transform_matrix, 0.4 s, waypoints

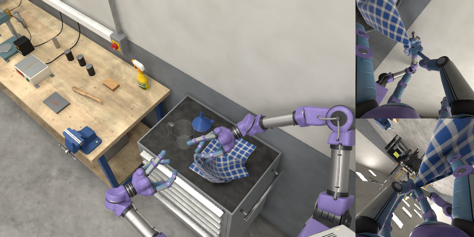R 642 -242 279, 53 77 -35, -82 57 1, 0, tips 0 -10 179, 116 0 177, 2 8 181, -115 0 177. L 687 -85 327, -37 -93 0, 93 -37 0, 39, tips 0 30 179, 144 0 160, 0 -29 179, -144 0 160. Camera 166 390 1640, 40 -43 -81, -80 -60 -7
right matrix: -0.208 -0.823 0.528 0.642 -0.280 0.567 0.774 -0.242 -0.937 0.013 -0.349 0.279; gripper: 0.000; thumb: 0.000 -0.010 0.179; index: 0.116 0.000 0.177; middle: 0.002 0.008 0.181; ring: -0.115 0.000 0.177
left matrix: 0.000 0.928 -0.373 0.687 -0.001 -0.373 -0.928 -0.085 -1.000 0.000 0.001 0.327; gripper: 0.039; thumb: 0.000 0.030 0.179; index: 0.144 0.000 0.160; middle: 0.000 -0.029 0.179; ring: -0.144 0.000 0.160

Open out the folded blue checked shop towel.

right matrix: -0.354 -0.780 0.516 0.641 -0.169 0.596 0.785 -0.241 -0.920 0.191 -0.343 0.279; thumb: 0.000 0.003 0.171; middle: 0.000 -0.014 0.167
left matrix: 0.177 0.911 -0.373 0.688 -0.061 -0.368 -0.928 -0.095 -0.982 0.187 -0.009 0.323; gripper: 0.027; thumb: 0.000 0.024 0.178; index: 0.146 0.000 0.157; middle: 0.000 -0.024 0.178; ring: -0.146 0.000 0.157
